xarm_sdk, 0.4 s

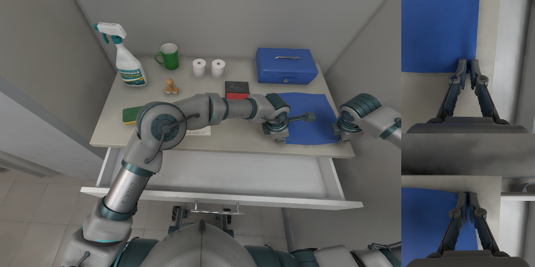R 469 -521 920, 3 -44 -90, -100 -4 -1, 4. L 459 -291 920, 2 -47 -88, -100 -3 0, 7. Base. Camera 155 0 1503, 47 3 -88, 5 -100 0
right.set_servo_cartesian([468.7, -521.2, 920.2, -179.4, -25.8, -88.0])
right.set_gripper_position(31)
left.set_servo_cartesian([458.5, -290.9, 920.2, -179.8, -28.0, -88.4])
left.set_gripper_position(59)
base.move(0.0, 0.0, 0.0)

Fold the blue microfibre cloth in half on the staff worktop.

right.set_servo_cartesian([468.9, -522.4, 931.5, -179.8, -25.6, -87.8])
right.set_gripper_position(0)
left.set_servo_cartesian([459.2, -291.9, 930.9, -180.1, -27.9, -88.3])
left.set_gripper_position(16)
base.move(0.1, 0.1, 0.0)
